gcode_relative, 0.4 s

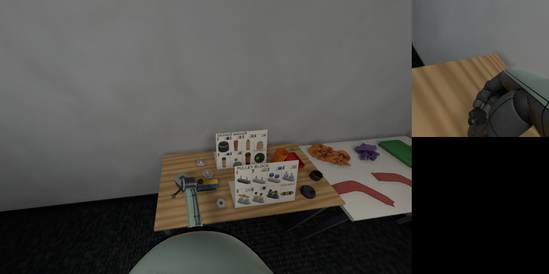R 583 129 50, 0 0 -100, 89 47 0, 28, tips 20 33 148, 31 81 150, 8 80 150, -13 50 69. Base. Head -5 43. Camera 112 -7 976, 72 -6 -69, -8 -100 0

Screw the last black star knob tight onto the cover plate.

G91 G1 X0.2 Y0.0 Z6.5 A0.0 B0.0 C0.0 S13.8
M100 (ring) 0.0 1.9 -0.7
